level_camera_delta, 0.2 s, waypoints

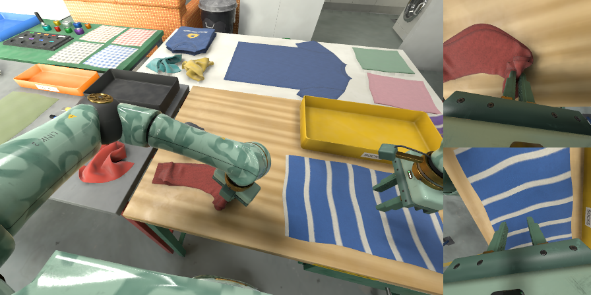R 385 433 186, -6 100 6, 29 -4 96, 40. L 21 518 231, -14 98 11, 77 18 -62, 8. Base. Head 10 52. Camera 1405, 0 79 62, 100 0 0

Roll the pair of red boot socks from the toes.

R500501500500501500500 L494494504493499490497 B500500500
